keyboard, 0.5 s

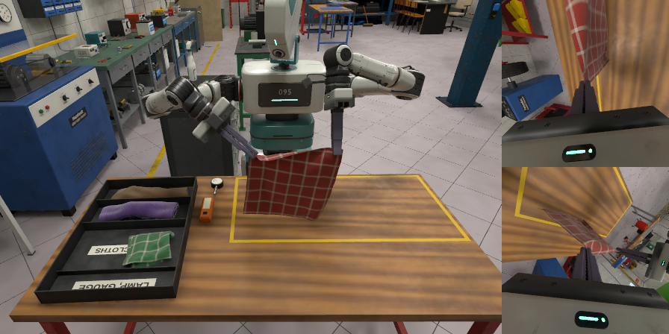R -6 434 765, 73 66 -15, 66 -65 37, 2. L 233 433 766, -1 90 -44, 1 44 90, 2. Base. Camera 1535, -1 53 85, 100 2 0

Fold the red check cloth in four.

R> x2 L> x2
